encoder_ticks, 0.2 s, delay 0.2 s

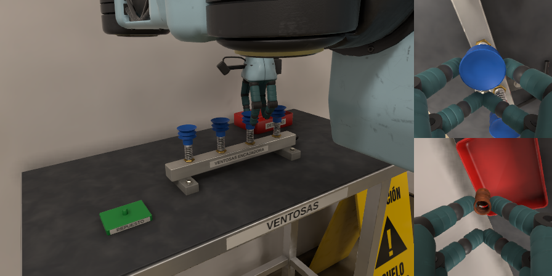R joints 108 26 -124 63 -72 60 52, 664 -208 151, 31 2 -95, -90 34 -28, 10, tips 19 -13 131, 19 13 130, -19 6 127, -19 -6 127. L joints 90 8 -94 84 90 -86 -124, 453 -39 117, 0 0 -100, 94 -34 0, 32, tips 19 23 130, 19 -25 131, -19 -5 125, -19 6 125. Torso joints 711. Base. Camera -96 381 333, 83 -43 -36, -48 -88 -5
3280,2339,641,2765,1225,2731,2645,10,19,-13,131,19,13,130,-19,6,127,-19,-6,127,3076,2144,982,3003,3078,1064,632,32,19,23,130,19,-25,131,-19,-5,125,-19,6,125,711,0,0,2048

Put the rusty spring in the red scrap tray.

3219,2334,629,2744,1207,2676,2643,0,19,-2,126,19,-7,120,-19,-4,122,-19,4,122,3085,2144,992,3005,3083,1052,634,51,19,36,130,19,-37,131,-19,-26,130,-19,26,130,715,0,0,2048
